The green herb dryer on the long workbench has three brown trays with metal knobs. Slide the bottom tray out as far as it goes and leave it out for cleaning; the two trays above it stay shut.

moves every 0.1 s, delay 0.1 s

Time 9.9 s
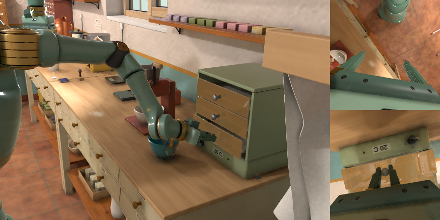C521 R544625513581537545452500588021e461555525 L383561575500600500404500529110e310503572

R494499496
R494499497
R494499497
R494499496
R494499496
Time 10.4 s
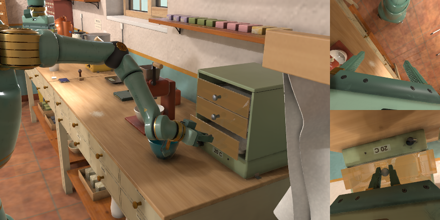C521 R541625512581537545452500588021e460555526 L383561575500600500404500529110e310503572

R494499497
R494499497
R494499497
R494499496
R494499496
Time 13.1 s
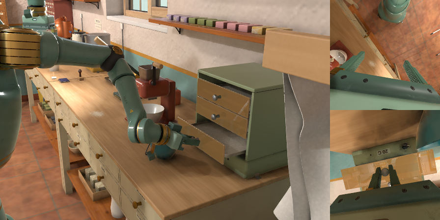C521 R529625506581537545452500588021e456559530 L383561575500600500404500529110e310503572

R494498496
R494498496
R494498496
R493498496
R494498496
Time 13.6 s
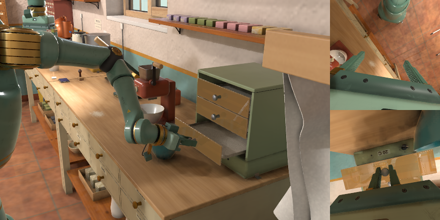C521 R526625504581538545452500587021e455560530 L383561575500600500404500529110e310503572

R494498496
R494498496
R494498496
R494498496
R493498496
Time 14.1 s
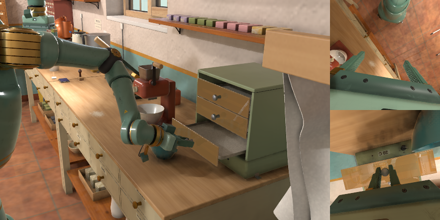C521 R523625503581538545451500587021e454562531 L383561575500600500404500529110e310503572

R494498496
R494498496
R494498496
R493498495
R494498496
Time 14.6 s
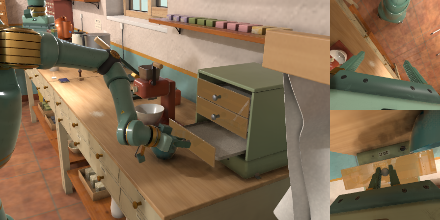C521 R521625501581538545451500587021e453563531 L383561575500600500404500529110e310503572

R494498496
R494498496
R493498496
R494498496
R494498496501499500500
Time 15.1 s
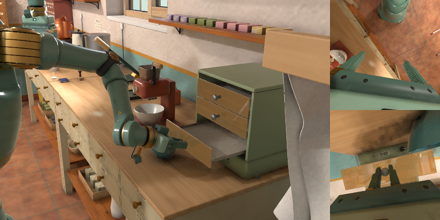C521 R518625500581538545451500587021e452565531 L383561575500600500404500529110e310503572

R494498496
R494498496
R494498496
R494498496
R494498496
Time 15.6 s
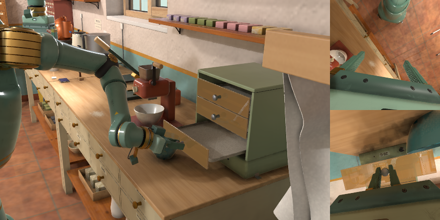C521 R515625498581538545451499587021e451567531 L383561575500600500404500529110e310503572

R494498496
R494498495
R494498496
R494498496
R494498496
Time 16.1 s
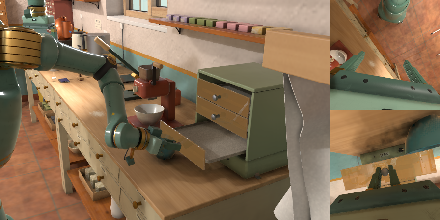C521 R512625497581538546451499587021e449569531 L383561575500600500404500529110e310503572

R494498496
R494498496
R494498496
R494498495
R494498496
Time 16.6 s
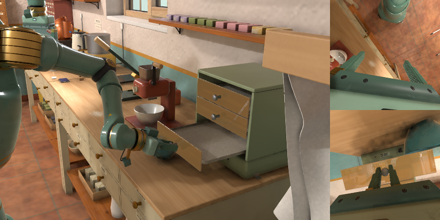C521 R510625495581538546451499587021e448571531 L383561575500600500404500529110e310503572

R494498496
R494498496
R494498496
R494498496
R494498496
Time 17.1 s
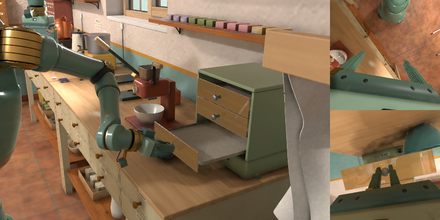C521 R507625494581538546451499587021e447573531 L383561575500600500404500529110e310503572

R493498495
R493498495
R494498496
R499499499500500500500
hold
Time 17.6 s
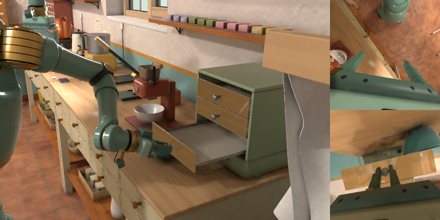C521 R506625493581538546451499587021e446574531 L383561575500600500404500529110e310503572

hold
R499499499
hold
hold
R498499499
R497499498
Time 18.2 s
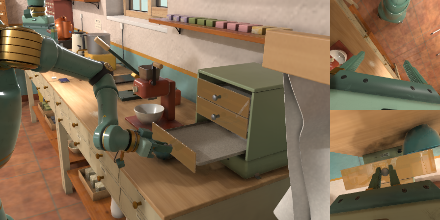C521 R506625493581538546451499587021e446573531 L383561575500600500404500529110e310503572

hold
R496499497
hold
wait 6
R499499499500500500500
hold
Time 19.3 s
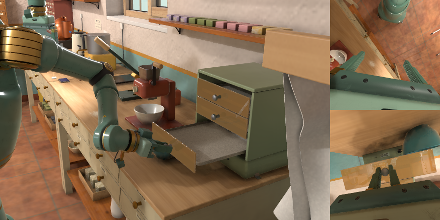C521 R506625493581537546451499587021e446573531 L383561575500600500404500529110e310503572

hold
hold
R500500500
hold
hold
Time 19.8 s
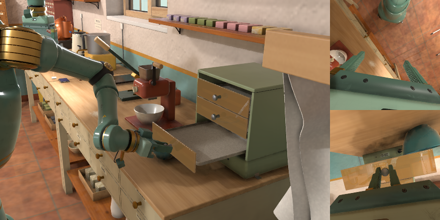C521 R506625493581537545451499587021e446573531 L383561575500600500404500529110e310503572

hold
R500500499500500500528
hold
hold
R500499500
R498499500500500500518
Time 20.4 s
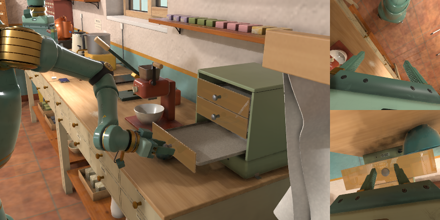C521 R506625493581538545451499587049e446573531 L383561575500600500404500529110e310503572

R493497497
R489496493500500500507
R486495491
R484494491500499500507
R484493491
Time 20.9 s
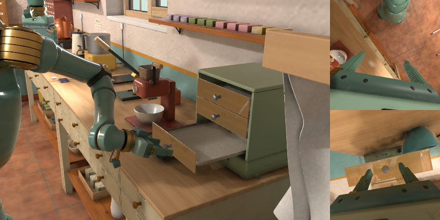C521 R501624490581538545451499587082e443577531 L383561575500600500404500529110e310503572

R483492490500500500507
R482492490
R481493489500500500507
R480493489
R481493490500500499508
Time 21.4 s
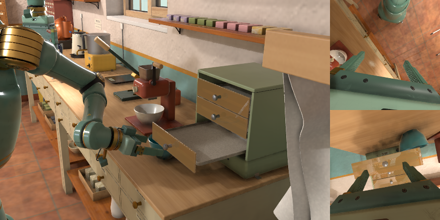C521 R492620485580538545451499587095e436585530 L383561575500600500404500529110e310503572

R484493491
R487494492501500500507
R489495494
R492496495
R495498498
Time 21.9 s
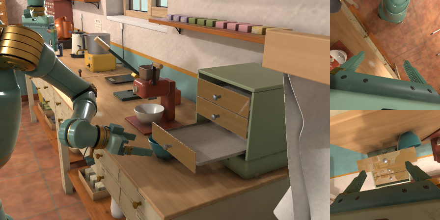C521 R484617481581538546451499587110e430591528 L383561575500600500404500529110e310503572

hold
hold
hold
hold
hold
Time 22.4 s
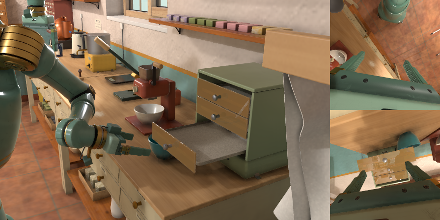C521 R484617481581538546451499587110e430592528 L383561575500600500404500529110e310503572

hold
hold
hold
hold
hold
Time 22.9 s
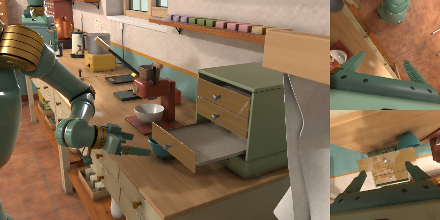C521 R484617481581538546451499587110e430592528 L383561575500600500404500529110e310503572

done
